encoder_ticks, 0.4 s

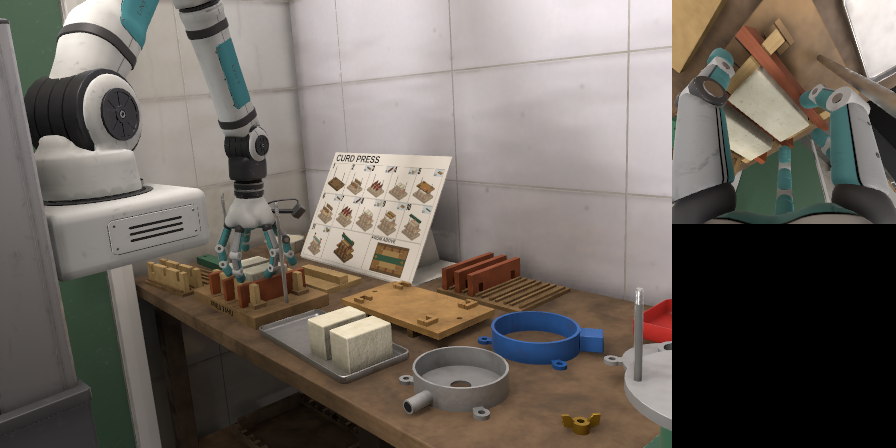R joints -26 32 126 10 23 -154, 419 191 89, -4 5 -100, -99 16 5, 110, tips 0 -93 146, 41 -13 147, 26 39 150, -28 40 151, -111 -36 130. Torso joints 754. Base. Camera -243 -822 423, 65 73 -21, 73 -68 -9
1757,2409,3481,2157,2315,293,110,0,-93,146,41,-13,147,26,39,150,-28,40,151,-111,-36,130,754,0,0,2048

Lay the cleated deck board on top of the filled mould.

1758,2324,3495,2136,2385,317,111,0,-91,146,41,-14,147,28,38,148,-32,43,148,-112,-37,129,754,0,0,2048
